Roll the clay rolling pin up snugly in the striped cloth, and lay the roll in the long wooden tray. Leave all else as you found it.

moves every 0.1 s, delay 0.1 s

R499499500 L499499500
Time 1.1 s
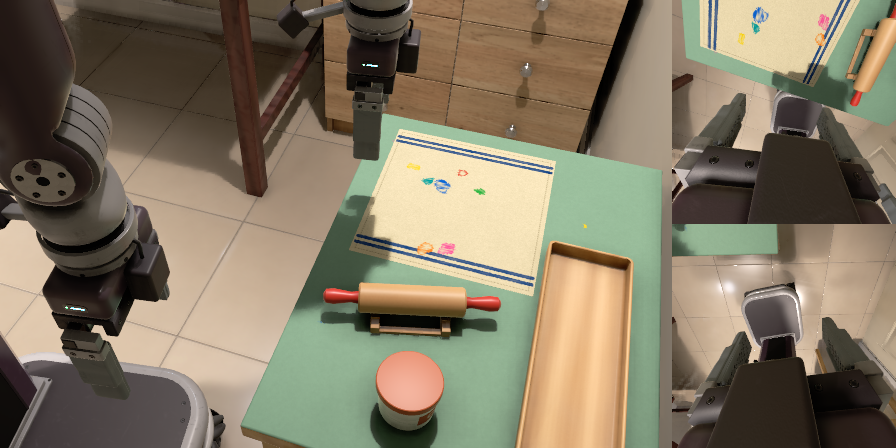C548 R454633334500600500485500401094e441507334 L509630406500600500485500401094e468517412

B502502500
B507509500
B514517500
B522526500
B528533500
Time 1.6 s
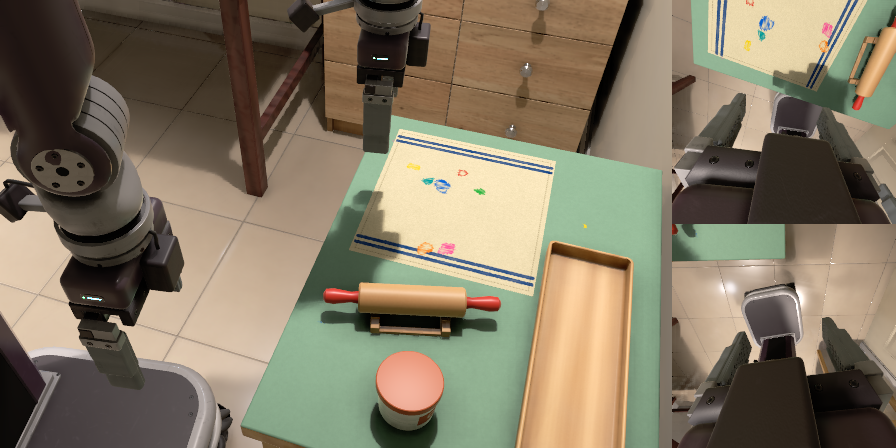C548 R458633338500600500485500401094e445507337 L513630409500600500485500401094e471517415

B534540500
B538545500
B541549500
B542551500
B544552500
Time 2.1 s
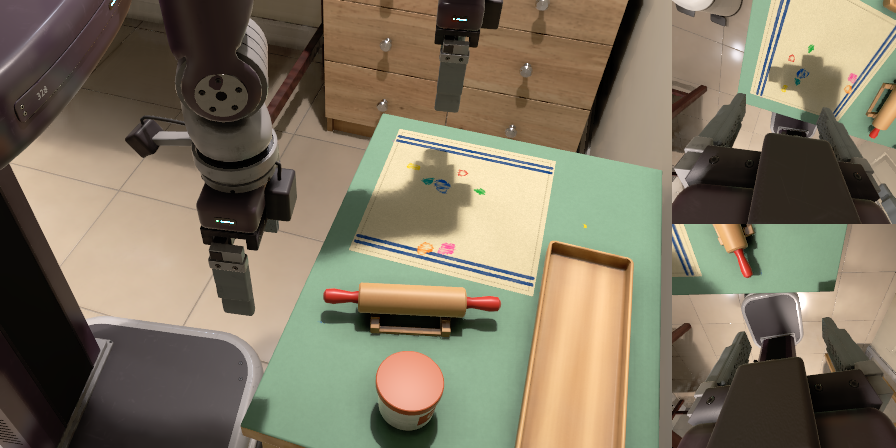C548 R481633358500600500485500401094e466507355 L537630430500600500485500401094e492517434

B543551500
B541548500
B537545500
B533539500
B527532500
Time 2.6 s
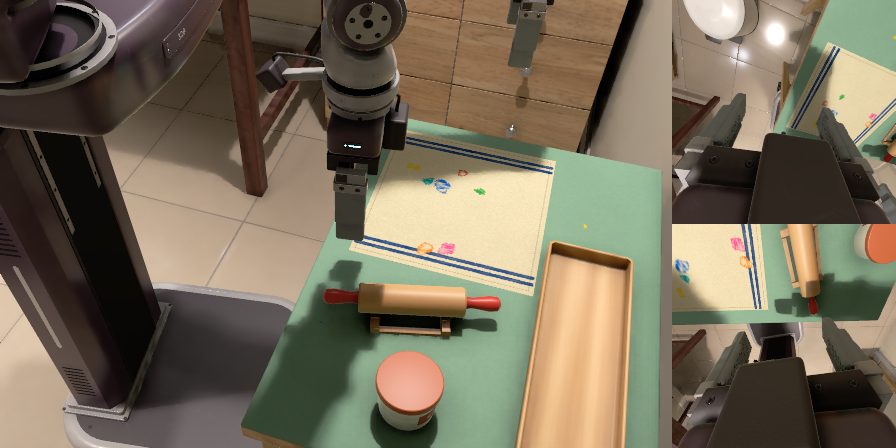C548 R507633381500600500485500401094e492507378 L562630452500600500485500401094e518517456

B521524500
B514517500
B507508500
hold
hold
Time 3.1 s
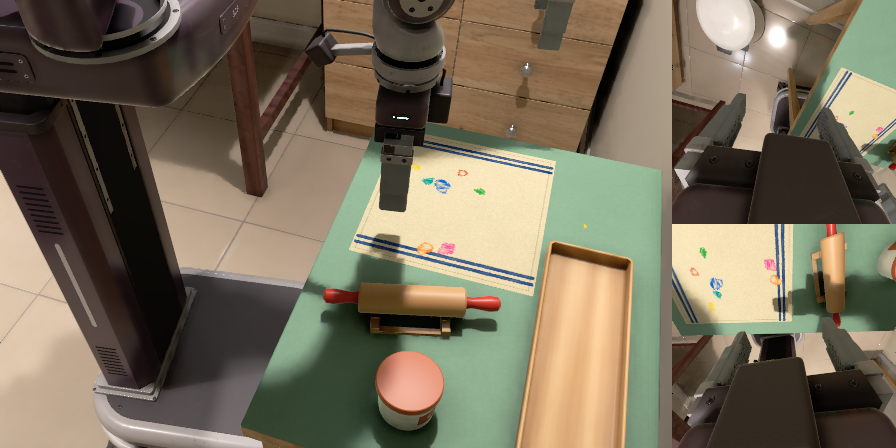C548 R516633389500600500485500401094e503507388 L572630460500600500485500401094e530517466

hold
hold
hold
hold
hold
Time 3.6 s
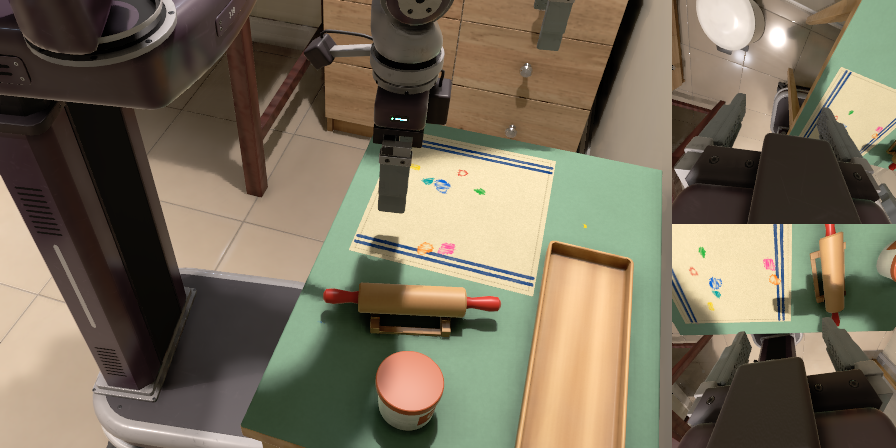C548 R516633389500600500485500401094e503507388 L572630460500600500485500401094e530517466

hold
R500501497
R501503493500499500492
R502505487500498500500
R503507482500498500492
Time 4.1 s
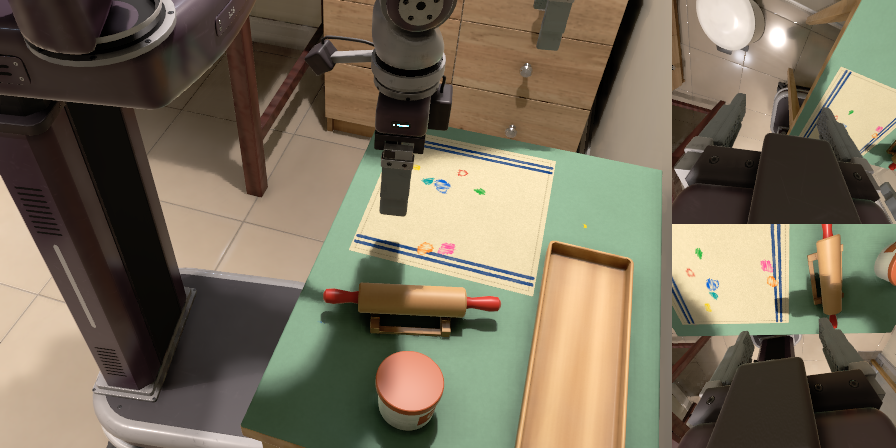C548 R516634387500600500486500401086e504508386 L571630460500600500485500401094e530517466

R504509478500498500500
R504511477500497499492e504513480 Le501501500
R505513475500497499500e504514478
R504515474500497500493e504516478 Le501501500
R504514475500497500500e503516479 Le502500500
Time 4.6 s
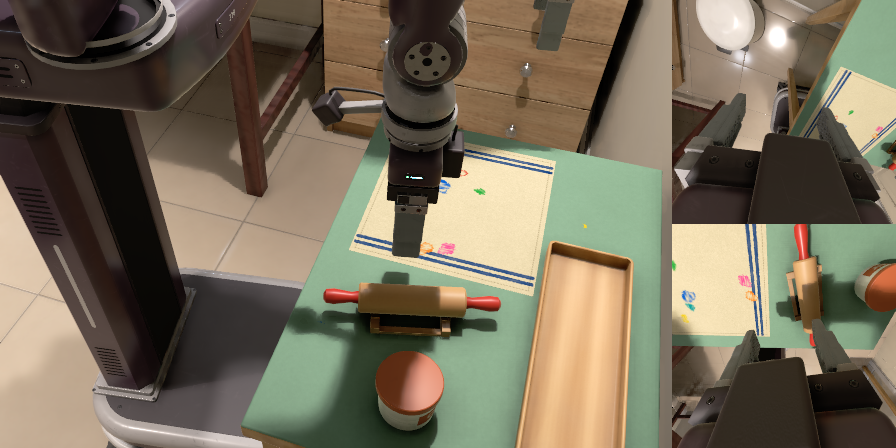C548 R519641374500600500490500400063e507513377 L571630460500600500485500401094e530517466

R503514478500497499497e503515480
R503513484e502515486 Le502501500
R501513490500499500500e502515491 Le502501500
R501513495e502514494 Le502501500
R500514498e503515496 Le502501500
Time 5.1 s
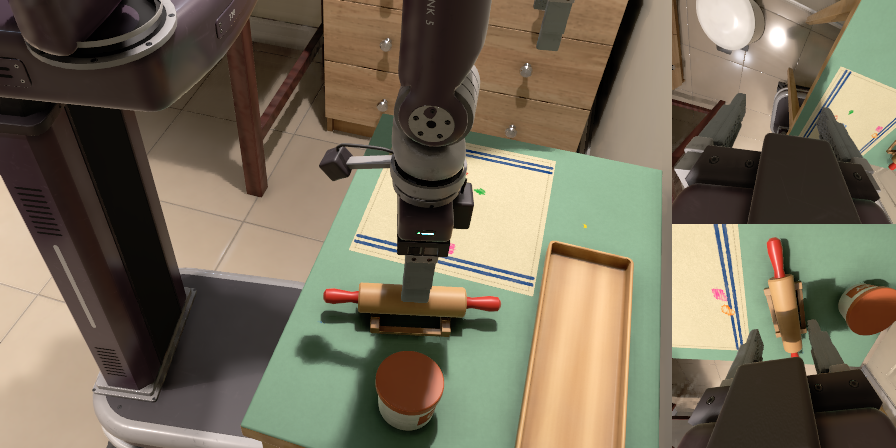C548 R520649365500600500494500400060e509521368 L571630460500600500485500401094e530517466

R500515498e503516497 Le502501500
R499517498500500499503e502517497 Le502501500
R499517499
R499514499500500500495
R499510500
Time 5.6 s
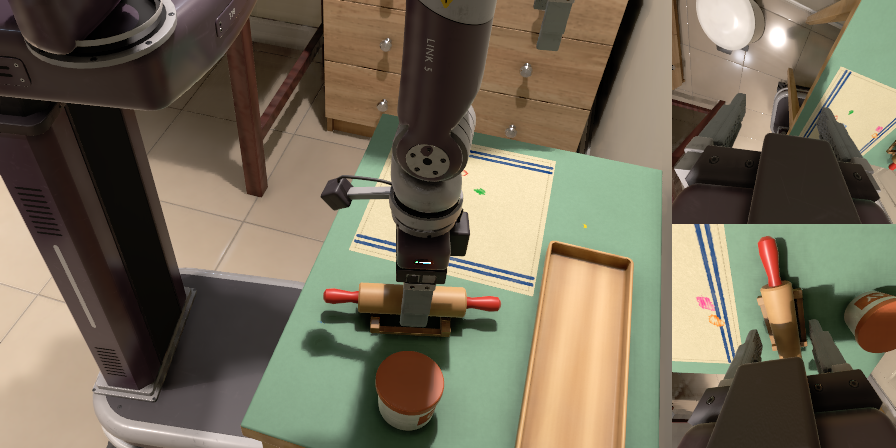C548 R521658365500600500494500400061e511530367 L571630460500600500485500401094e530516466

R499506500
R499502500500500499500
R499500500
Re495502501 Le498504500
Re495501501
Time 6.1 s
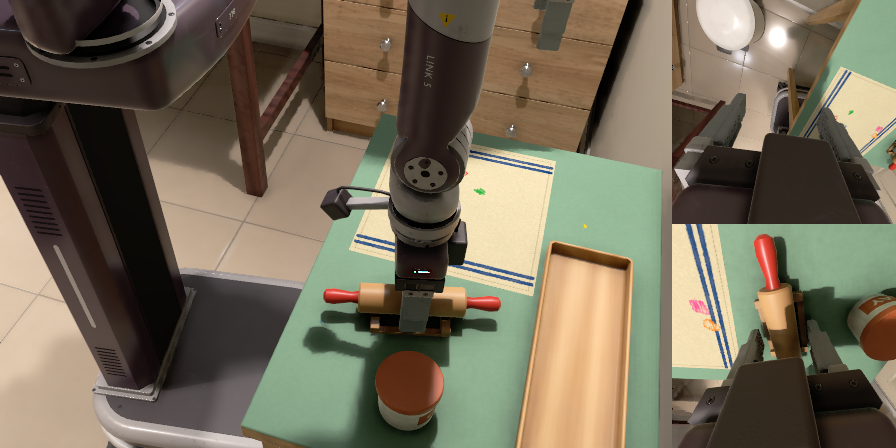C548 R521660364500600500494500400058e512533367 L571630460500600500485500401094e530516466

Re495501501
Re495501501
Re495501501
Re495501501
Re495501501
R498499501e494501501 Le502501500
Re494501501
hold
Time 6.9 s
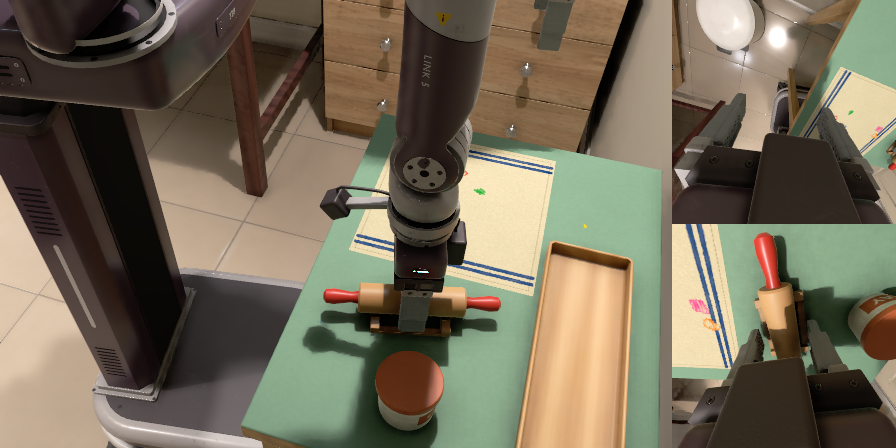C548 R520660364500600500494500400058e511534367 L571630460500600500485500401094e530517466

hold
hold
R500499500500500500495
hold
R499499500500500500495
hold
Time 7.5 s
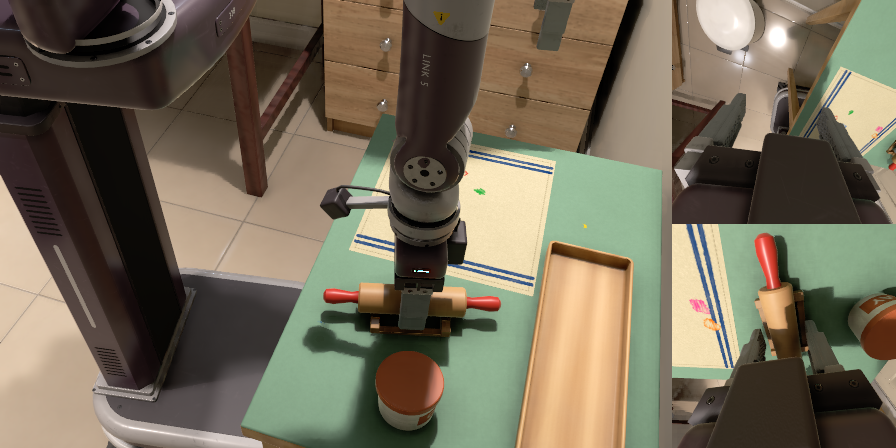C548 R520660364500600500494500400053e510534367 L571630460500600500485500401094e530517466

R499499500500500500495
hold
R499499500500500500495
hold
R499500501500500499495
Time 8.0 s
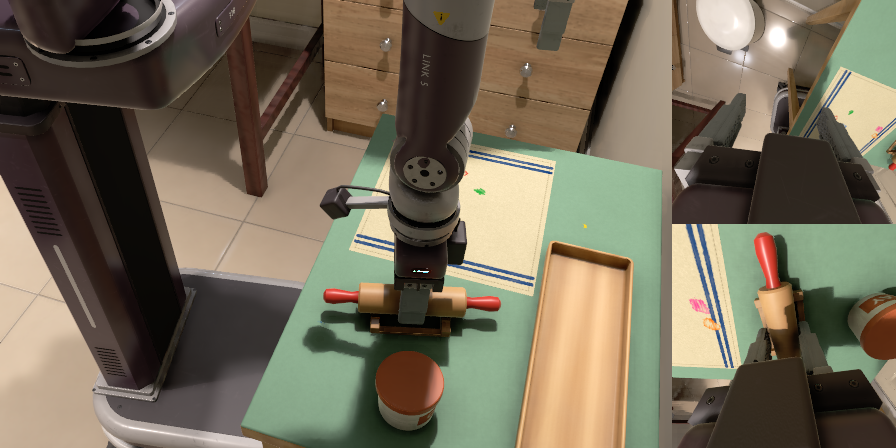C548 R520660364500600500494500400038e510534367 L571630460500600500485500401094e530517466

hold
R499499500500500500495
hold
R500499500500500500495
R500500501500500500504
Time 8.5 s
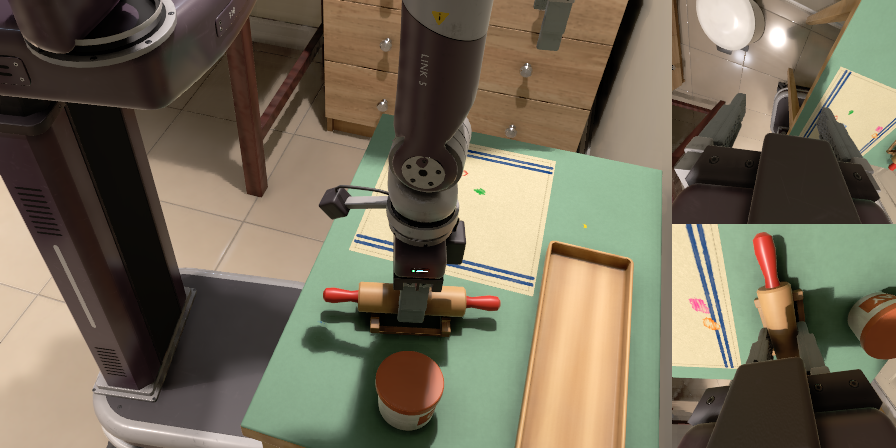C548 R520660364500600500494500400034e510534367 L571630460500600500485500401094e530517466

hold
R499499500
hold
R499498500
R499496500
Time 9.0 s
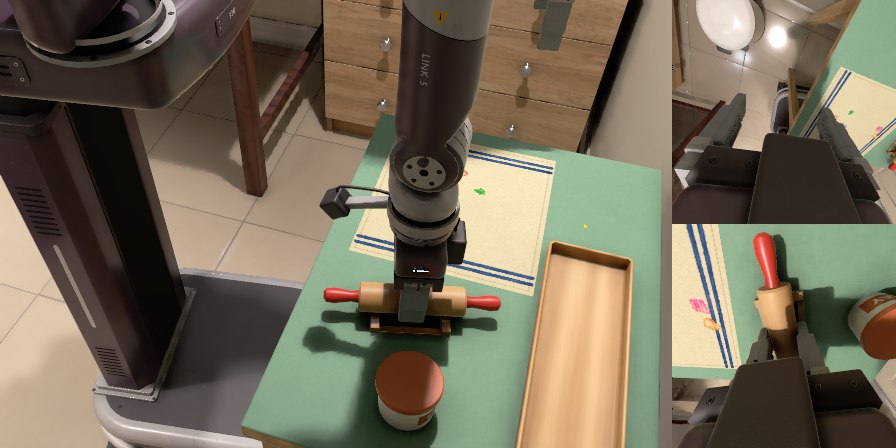C548 R520660364500600500494500400034e510534367 L571630460500600500485500401094e530517466

R499492501
R500488501e492491503 Le501501499
R500486501
R499486502
R500488505
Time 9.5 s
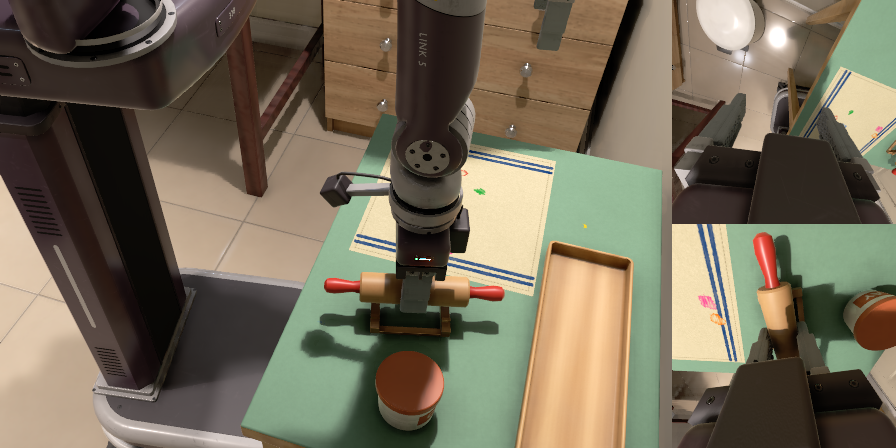C548 R520655365500600500494500400034e507530368 L571630460500600500485500401094e530517466

R503491510500501501500
R508491516500503500500
R511491523500504500500
R513492529500505500500
R515494533500505500500
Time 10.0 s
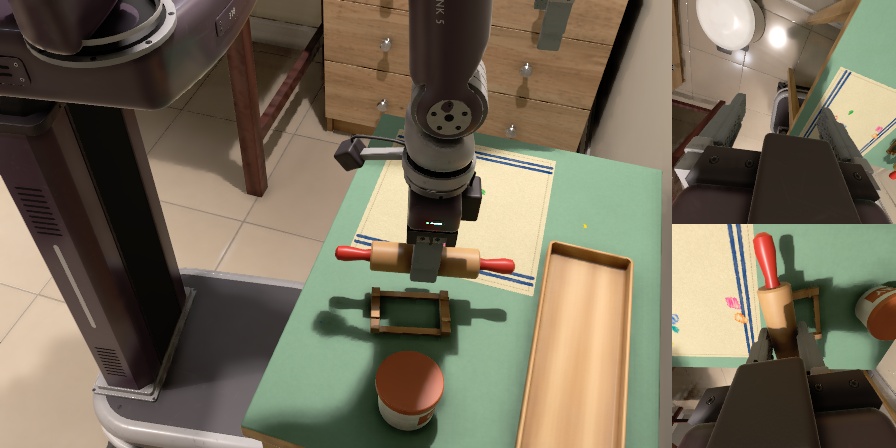C548 R524650373500600499490499401034e507525374 L571630460500600500485500401094e530517466

R514496534501505500500
R513496533501505500500
R513497532501505499500
R511499532501505499500
R511503533501505499500
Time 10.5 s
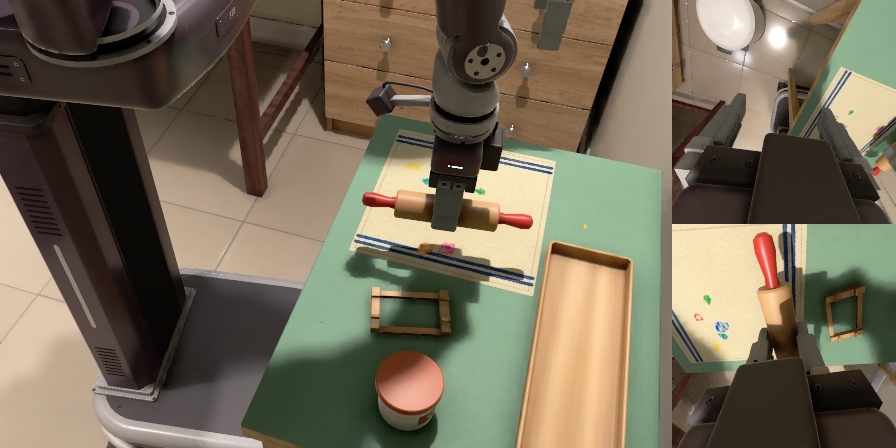C548 R532649390500600499480499402034e509525387 L571630460500600500485500401094e530517466

R510506533501505500500
R511508532501505500500
R512509529500504500500
R510510525500503499500
R508509519501503499500
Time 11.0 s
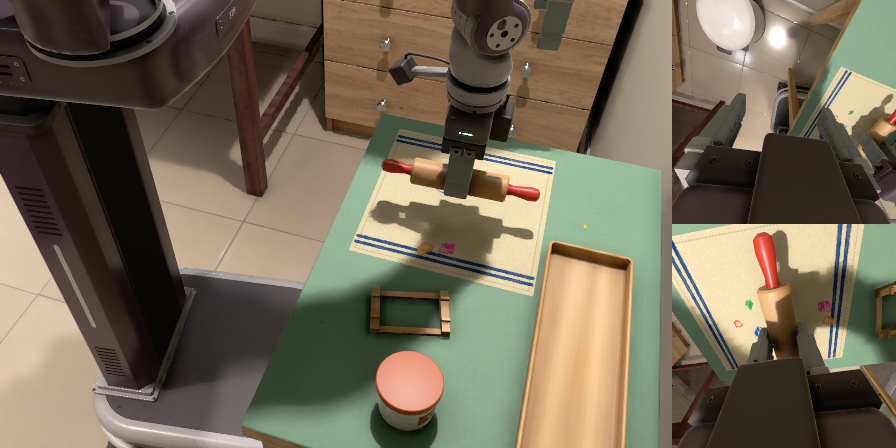C548 R538653407499600499472499404034e511531399 L571630460500600500485500401094e530517466

R505509513
R503509509
R501509506
R500509504500501500500
R500508502
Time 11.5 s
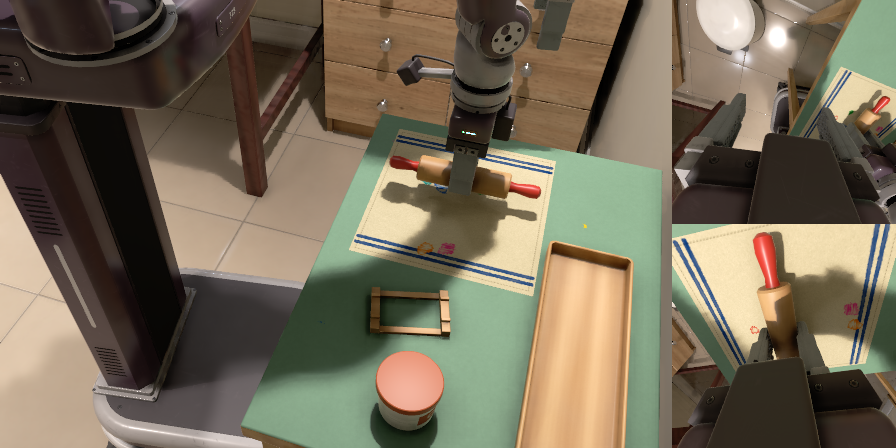C548 R541658412500600500470500405034e513537404 L571630460500600500485500401094e530517466

R500506501
R499502501
hold
R499499500
hold
hold
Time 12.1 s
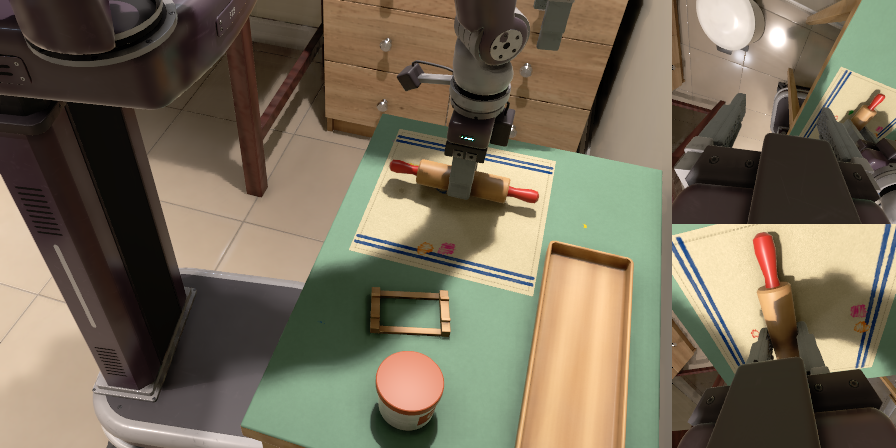C548 R541661413500600500469500405034e513540405 L571630460500600500485500401094e530517466

hold
R499500499
R499501499
hold
R500501500
R500502500
hold
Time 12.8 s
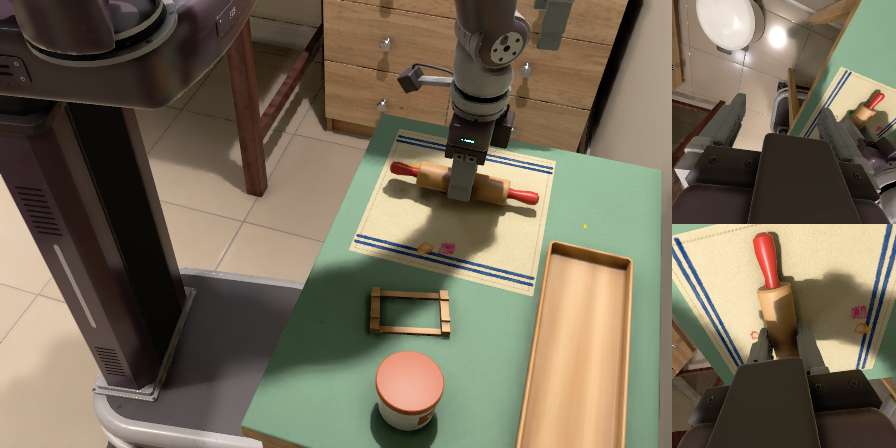C548 R541662413499600500469500405034e514541404 L571630460500600500485500401094e530517466

R499501499
R499501499
R499502500
R499502500
R499499499
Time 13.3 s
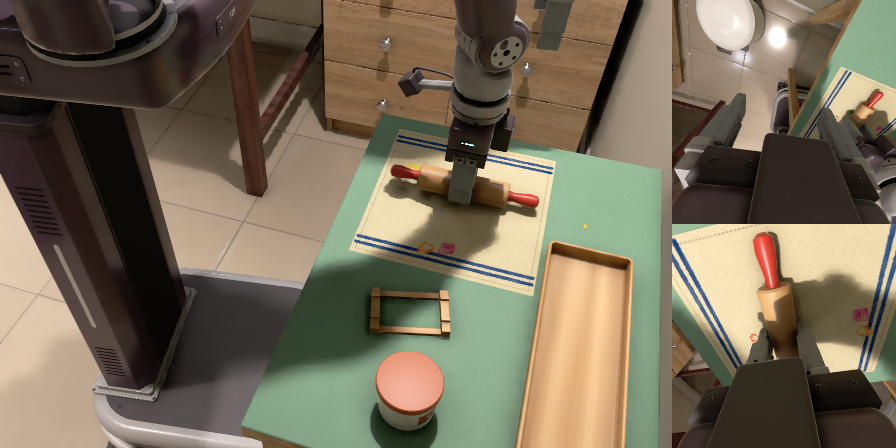C548 R541663413500600500469500405034e514542405 L571630460500600500485500401094e530517466

hold
R500499500
hold
hold
hold
R499499500500500500509
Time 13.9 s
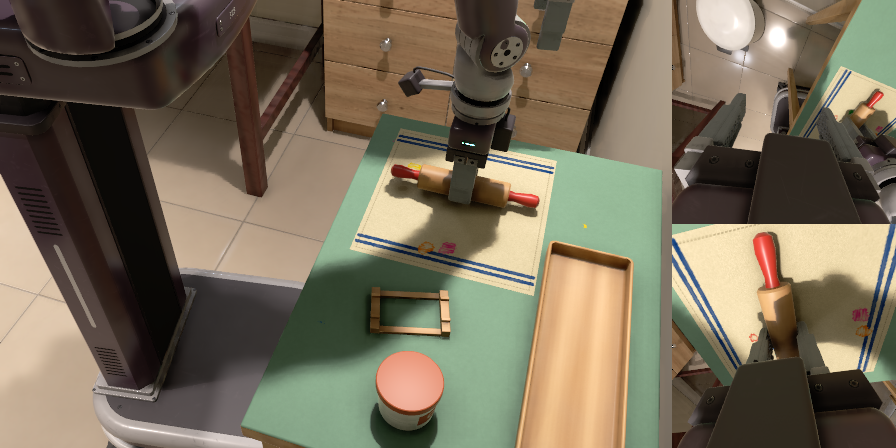C548 R541663413500600500469500405034e514542404 L571630460500600500485500401094e530517466

hold
R499499500500500500514
R499499500500500500503
R499499500500500500495
hold
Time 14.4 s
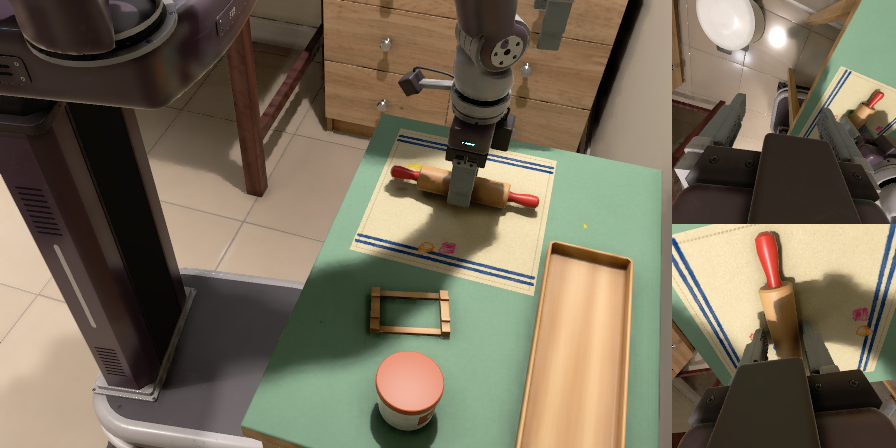C548 R541663413500600500469499405037e514542405 L571630460500600500485500401094e530517466

R499500499500500500505
hold
hold
hold
R499499500501500499505
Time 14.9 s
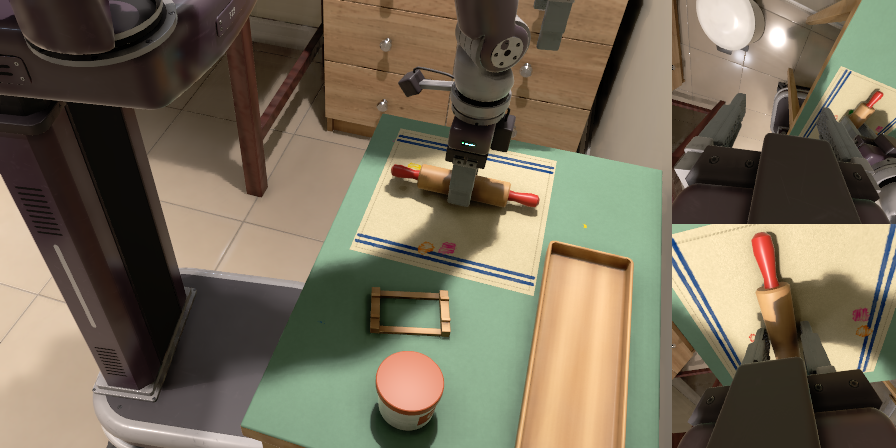C548 R541663413499600500469499405042e514542405 L571630460500600500485500401094e530517466

hold
R499499500500500500500
hold
hold
hold
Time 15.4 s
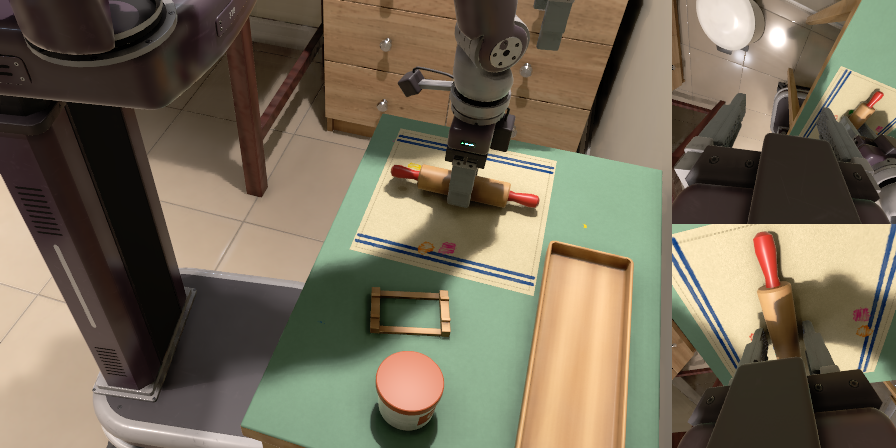C548 R541663413500600500469500405047e514542405 L571630460500600500485500401094e530517466

R499499499
hold
R499497499 L497499500
R499493499 L495500501500501500500
R499488499 L491502501500502500495
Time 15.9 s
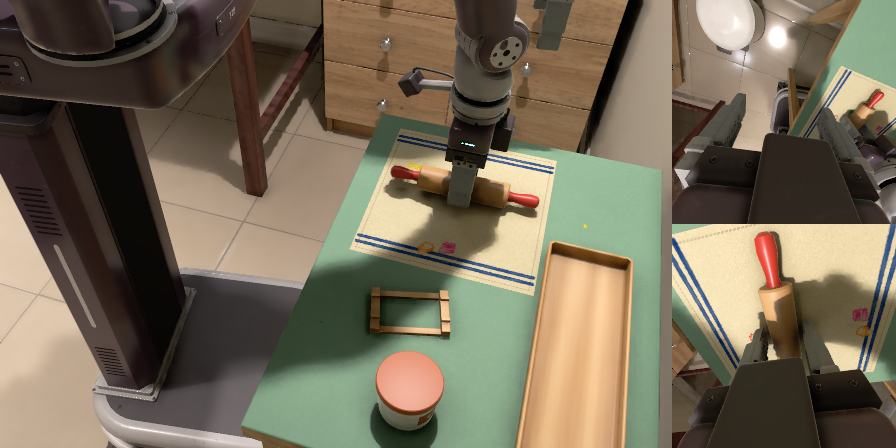C548 R541662413500600500469500405047e514541404 L571630460500600500485500401094e530516466

R500484500 L487503501500503500500
R500483500 L483503502500504500496
R501484500 L480504503500504500500
R504487500 L478504503500504500495
R508491501 L477505503500503500500
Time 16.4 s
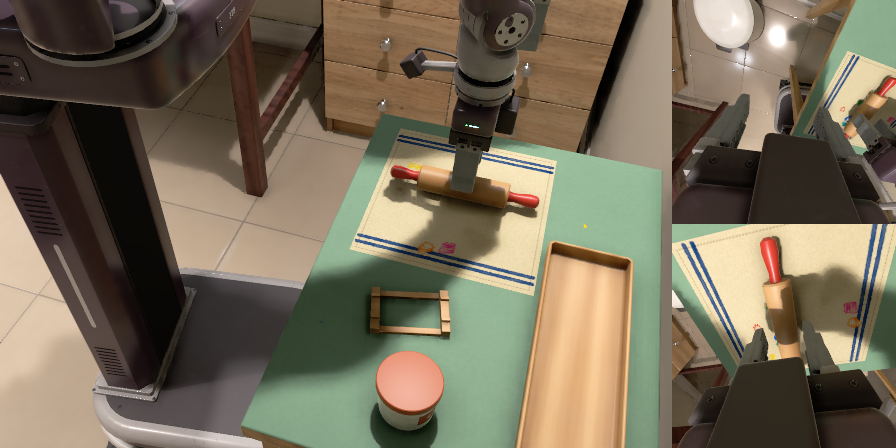C548 R542655413500600500469500405047e512535404 L564632461500600500479500402085e529515466

R515494504500500500497 L477506502500503500495
R522496507 L477507501500503500500
R527497509 L476507500501502500493
R528497509 L473509499501502500500
R526497509500500500496 L472509498500502500493
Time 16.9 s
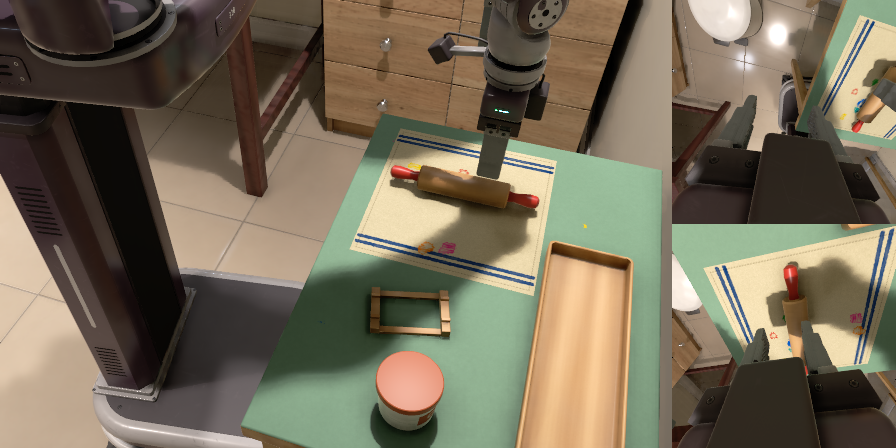C548 R551652416500600500469500405044e515536404 L552636462500600500474500404068e527513466

R522498509 L472509498
R518500509 L475510497500501500494
R514502508 L479510494500502500500
R512504508500500499497 L481511491500502501495
R510506508500500499507 L483512488
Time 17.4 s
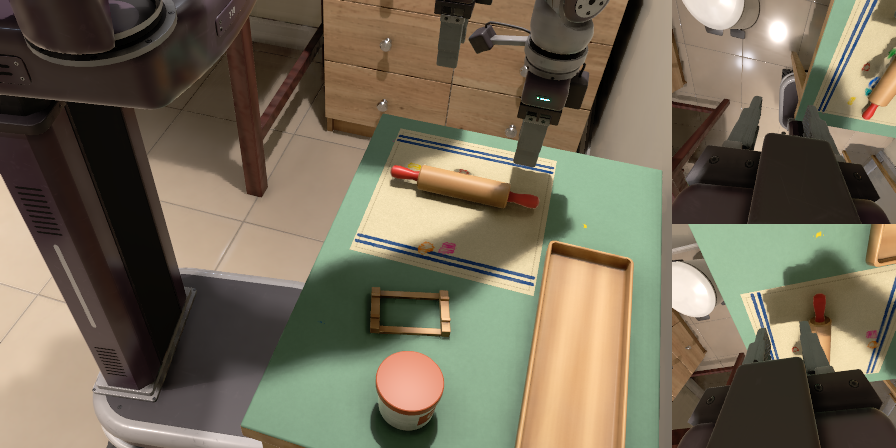C548 R563652421499600500469499405040e518544406 L539642461500600500471500404055e526516463

R509508508 L484514485500501500494
R508508507 L484516482
R507508505 L485516479500501500496
R505507504 L487515477
R502507502 L489514477
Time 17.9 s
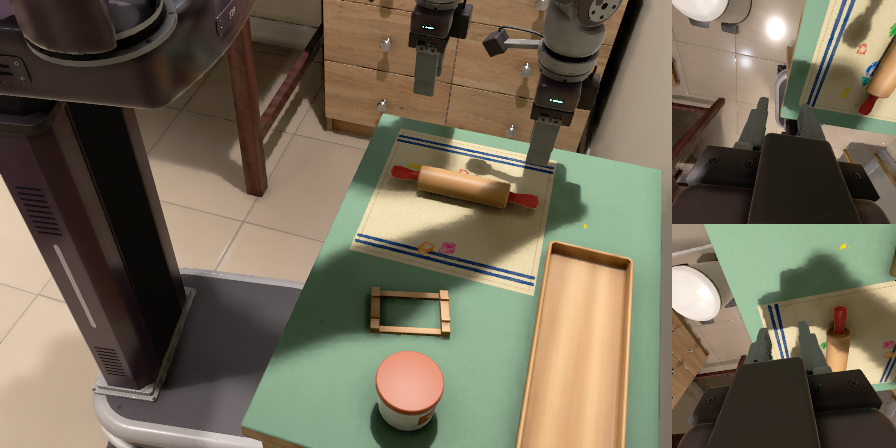C548 R568656425499600499469499405037e520552408 L531650452500600500469500405040e527523454

R500505501 L491513480
R499504500 L494511485500500499497
R498505500 L497510489
R498505500 L497509492
R499504500 L498508493
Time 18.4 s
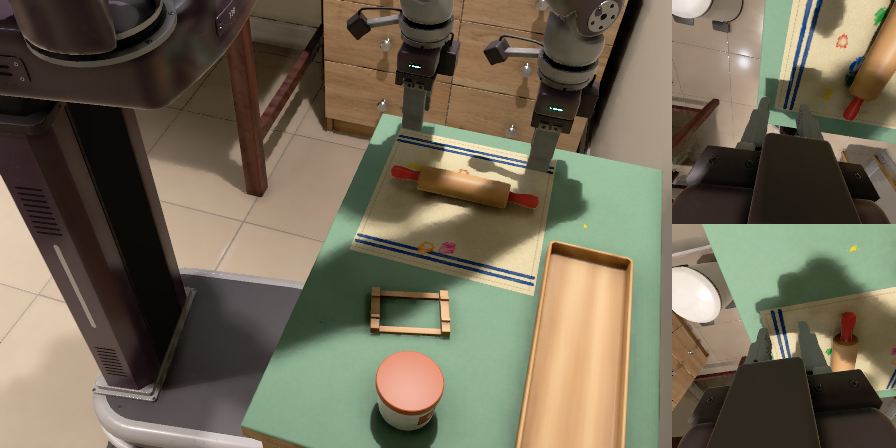C548 R569660425500600500469499405037e520556409 L527657443500600501469501405037e525530443

R500503500 L498508493
R500502500 L498507494
R499501499 L499505496500500500503
R499501499 L499504497
L499502498499500500496
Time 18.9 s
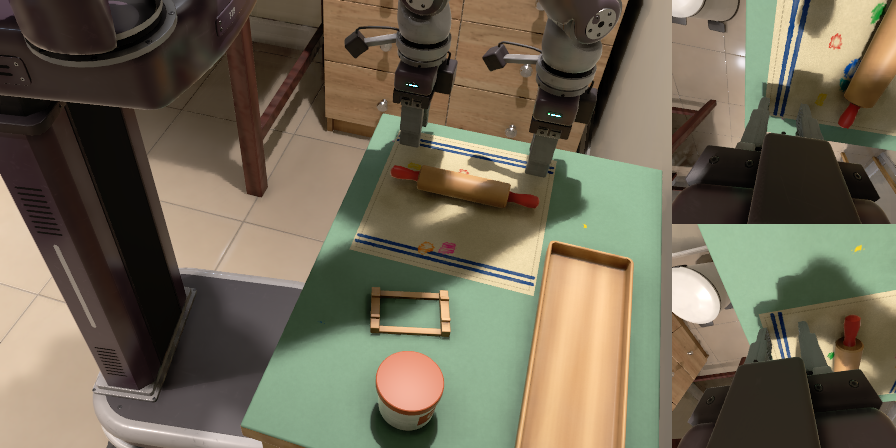C548 R569662425500600500469499405037e520558409 L527661440500600501469501405040e525534440

Le474504516
Le474503516
Le474503515
Le473503515
R499499500 Le473503515
Le473503515
Le473503515
Le473503515
Le473503515
Le473503515
Le473503515
Le473502515
L499498500
Le473502515
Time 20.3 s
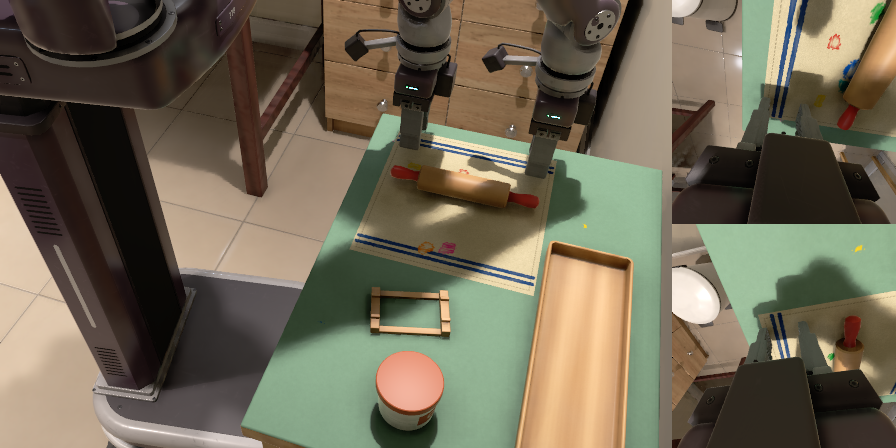C548 R569662425500600500469500405037e520558408 L527662439500600500469500405036e525535440

Le473503515
Le473503514
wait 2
L499500499
R499501500 L499502499
R499504500 L499504500
R499505501 L499505500
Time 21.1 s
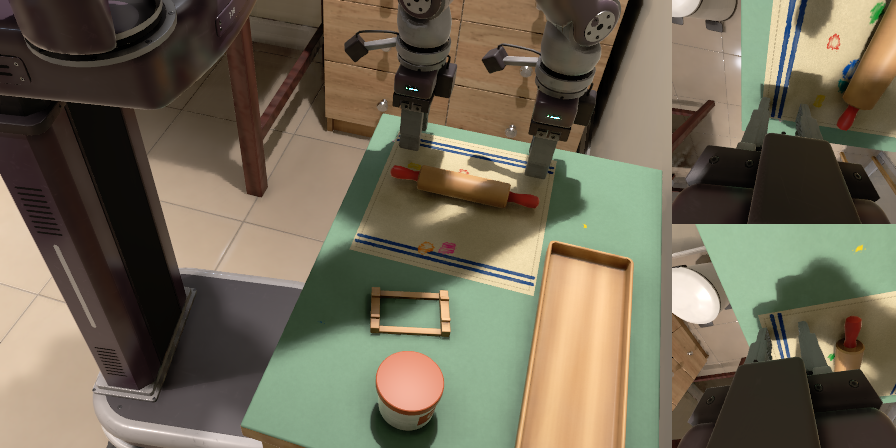C548 R569663425500600500469500405037e520559408 L527663439500600500469500405036e525535440

R499505501 L499505500
R499505500 L499505500
R499504500 L499504500
R499503500 L499503499
R499503500500500500497
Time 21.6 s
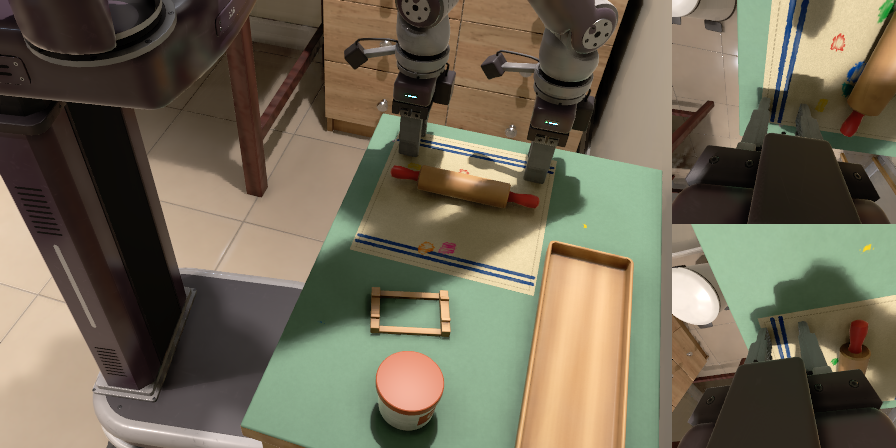C548 R569665426500600500469500405037e520562409 L526665439500600500469500405036e526538440

R499503500500500500490 L500502500
R499503500500500500505
R499502499500500500509
hold
hold
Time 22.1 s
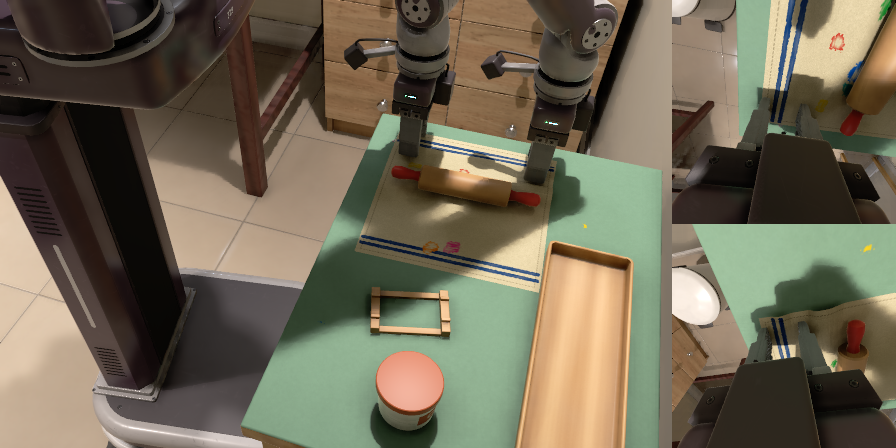C548 R569665426500600500469500405036e520562409 L526665439500600500469500405036e526538440

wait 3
R498502499500500500495 L499502500500500500495
hold
R499502500 L499501500
hold
R499502500500500500496 L499501500500500500496
hold
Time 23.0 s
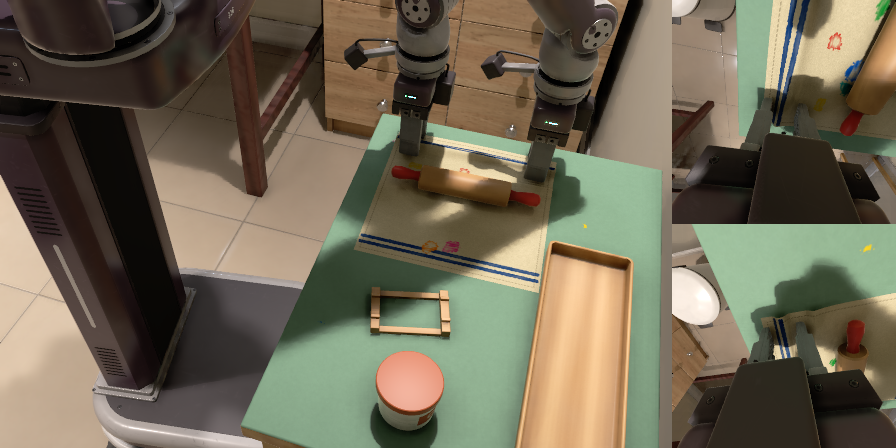C548 R569665426500600500469500405031e520562409 L526665439500600500469500405031e525538440

L499502501
hold
R498501499500501500495 L499502500500500500496
hold
R499502500500500500500 L499501500
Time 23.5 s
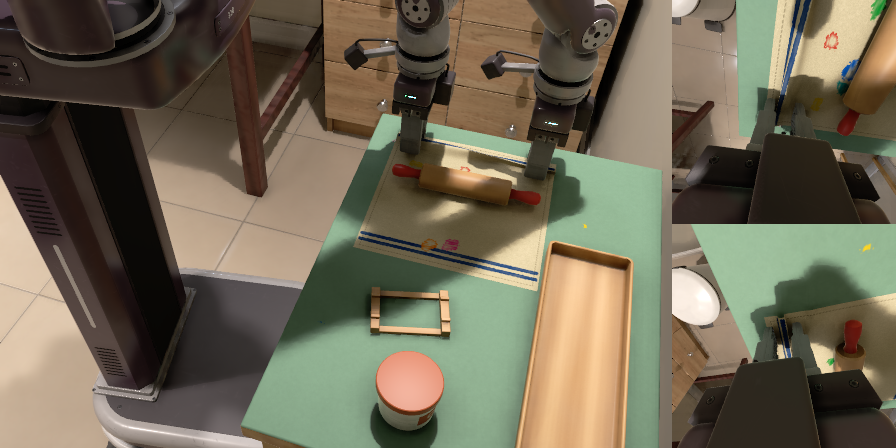C548 R569665426500600500468500405022e520562409 L526665439500600500469500405023e525538440

hold
R499502500500500500497 L499501501500500500495
L499502501
hold
hold
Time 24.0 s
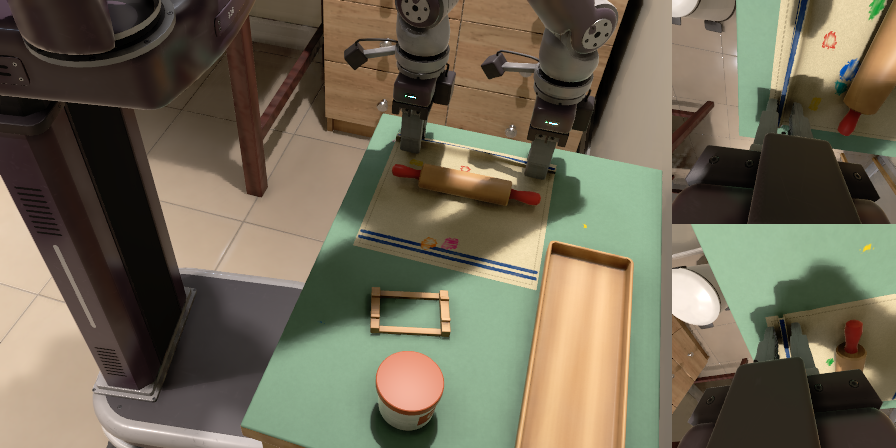C548 R569665426500600500468500405020e520562409 L526665439500600500469500405018e526538440

R499502499500500500495 L499501500500500500497
hold
L499502500
R498502500
R498502500500500500496 L499502500500500500495
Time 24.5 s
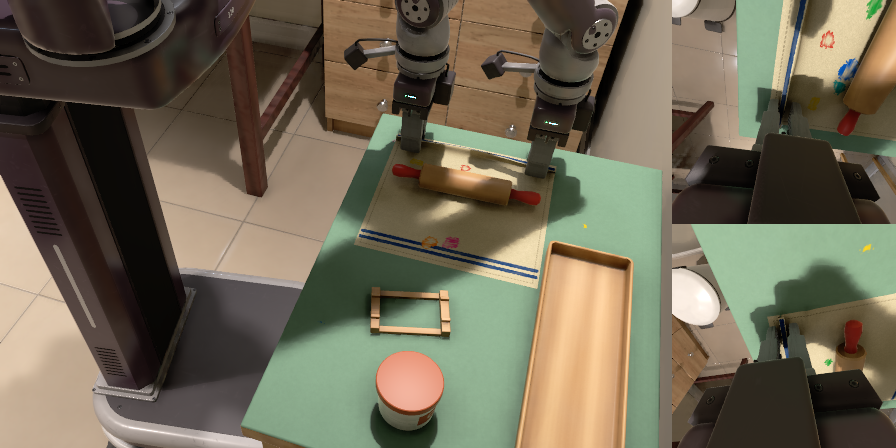C548 R569665426500600500468500405015e520562409 L526665439500600500469500405015e525538440

hold
L499501501
hold
R499502499500500500497 L499502500501500500497
hold
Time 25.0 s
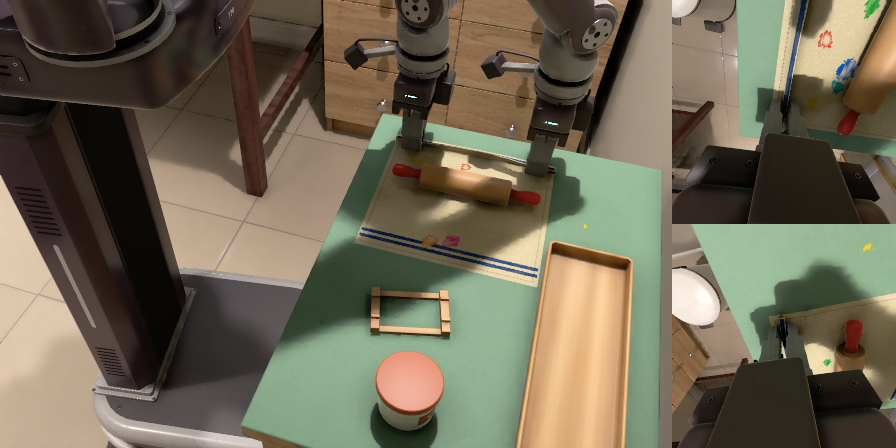C548 R569665426500600500468500405007e520562409 L527665439500600500469500405006e526538440

L499501500500500500503
hold
R499502500500500500497 L499502501500500500497
hold
R498502500500500500505 L499502500500500500505
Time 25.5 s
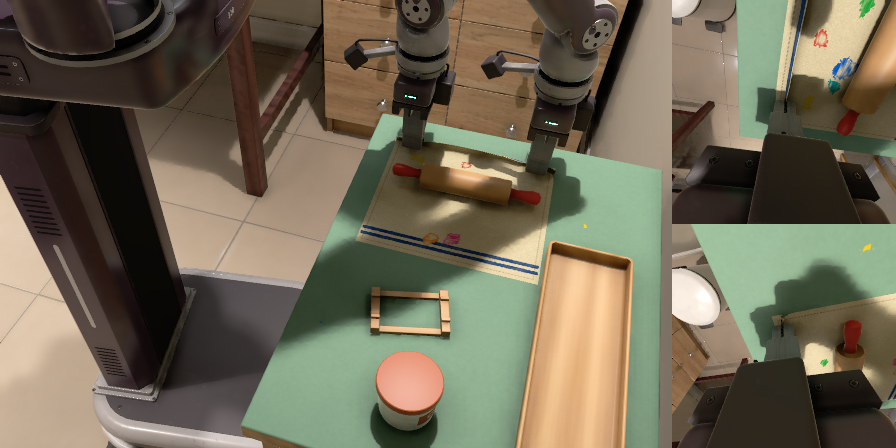C548 R569665426500600500468500405002e520562409 L527665439500600500469500405002e525538440

hold
R499502500500500500497 L499501500500500500497
hold
hold
L499502501
hold
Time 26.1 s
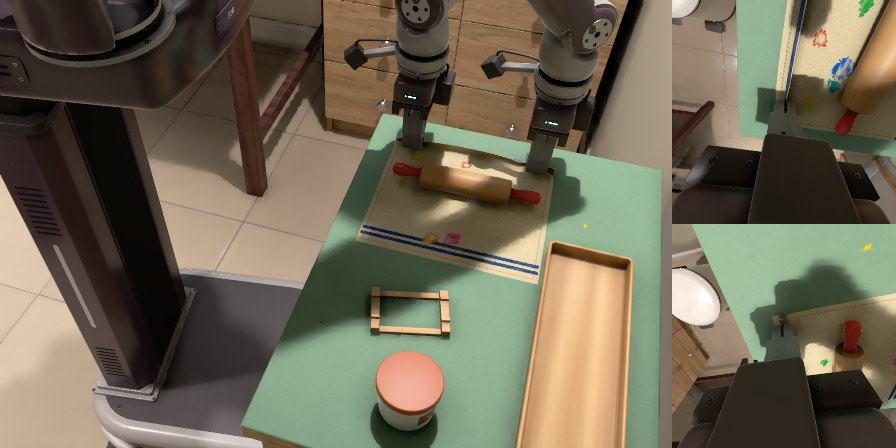C548 R569665426500600500468500405002e520562409 L527665439500600500469500405001e525538440

R499502499500500500504 L499502500500500500504
hold
hold
hold
hold
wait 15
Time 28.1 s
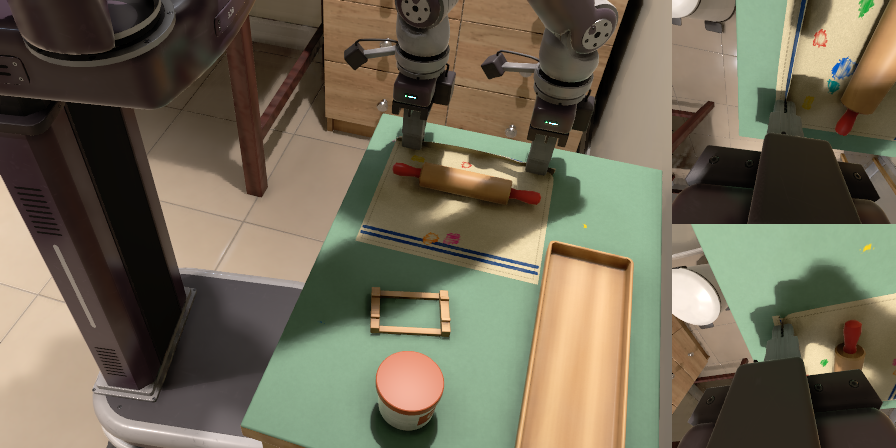C548 R569665426500600500468500405002e520562409 L527665439500600500469500405002e525538440

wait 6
R498500499 L499499500
R498498499 L499497500501500500500
R498494498501499500500 L499493499502500500500
R497490497502499499500 L499490497
R497488497502500499500 L498489496502500499500
R497489496502500500500 L497489496502500499500
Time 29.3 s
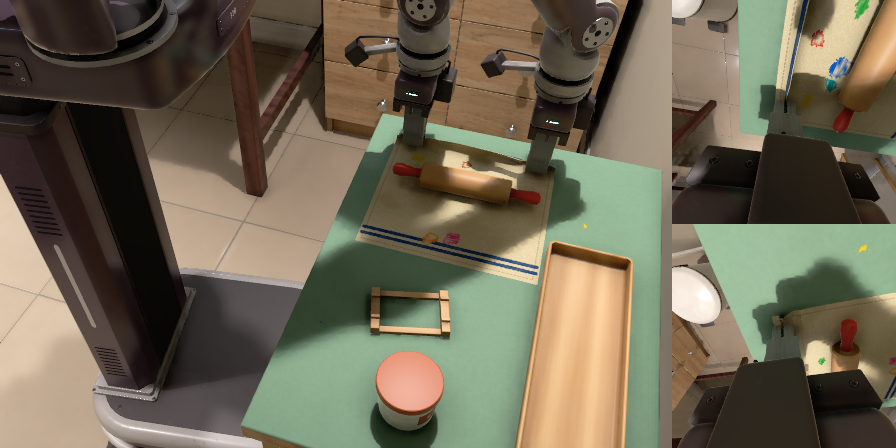C548 R569663425501600501469502405002e520558408 L527663438500600502469501405002e524536439

R498488495502500500500 L497489495503500499500e493490492
R497488494503500499500 L498489494503500499500e490491493
R496488493504500499500 L496489493504500499500
R496487492505500499500 L495489493505500499500e494492484
R497489491505500499500 L495490492505500498500e488493487
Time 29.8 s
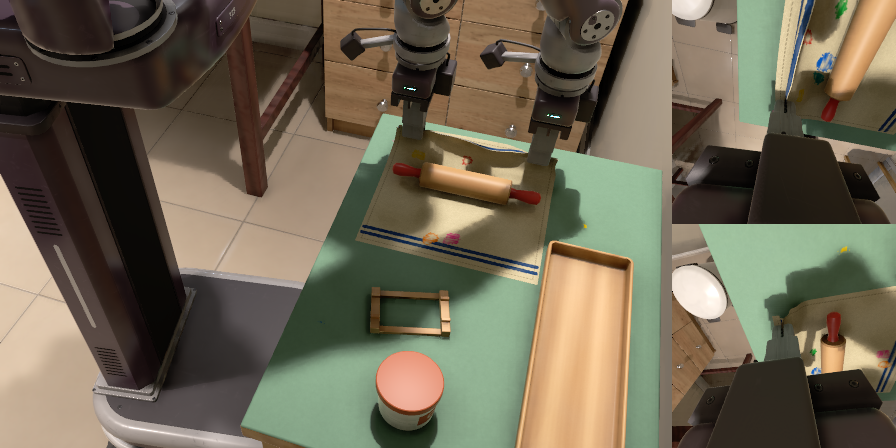C548 R567657422502600507469507405002e520550405 L526657436502600507469507405002e521530434

R497490491505500498500 L495490490505500498500e486493488
R497491491505500498500 L494492491506500499500
R497491490505500498500 L494493490506500499500
R496494488506500499500 L495494489506500498500
R495494489506500498500 L496494488506500498500
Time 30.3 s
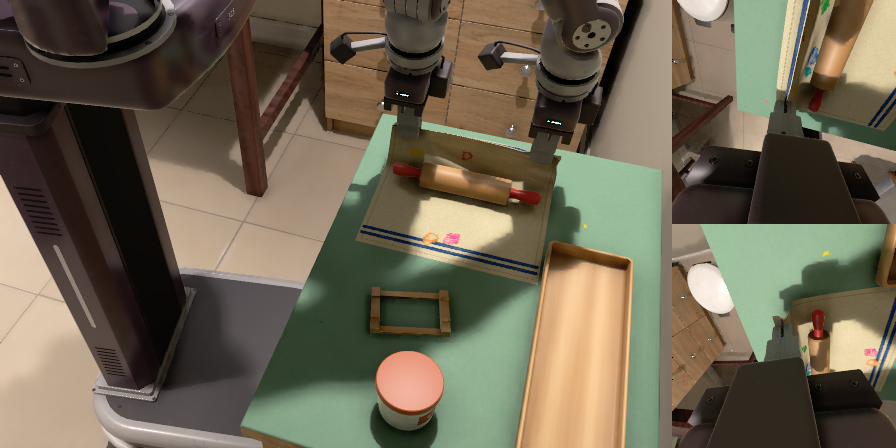C548 R566652417506599516470517406002e519543398 L524652431505598517469517406002e515526426

R494495489506500498500 L496496488506500498500
R495496489506499498500 L493497488506501498500
R495498489507499498500 L493498489506501498500
R499499501500500500500 L500499501500500500500
L500499501
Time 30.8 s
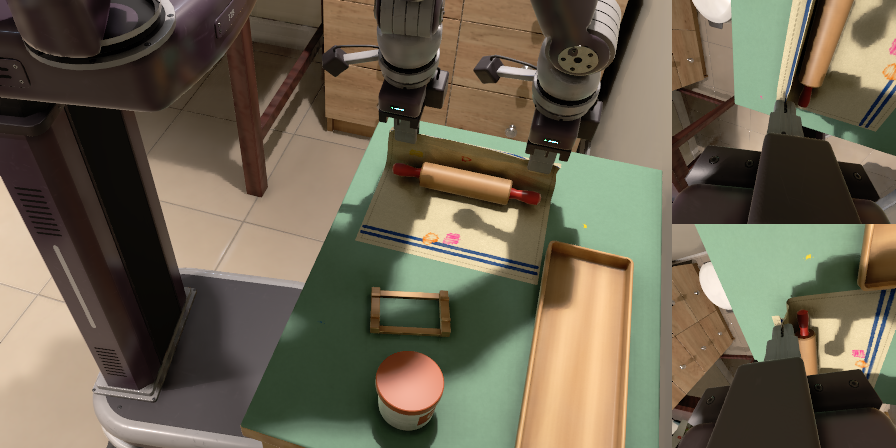C548 R564651412508597524470525408002e518540393 L523650426507597524470525408002e511526420

hold
hold
hold
hold
R500499500501500499500 L499499500499500500500
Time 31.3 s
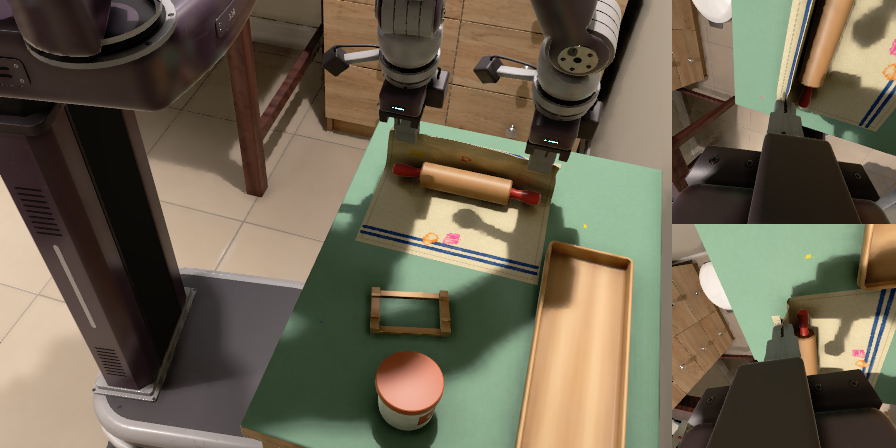C548 R564651412508597524470525408002e517540393 L523650426507597524470526408002e511526420

R500499499502500499500 L499499498497500500500
R499498497504500499500 L498499496495500501500
R497498497505500498500 L497499494494500502500
R498498496506500498500 L497499494495500501500
R498498495506500498500 L497500495496500501500
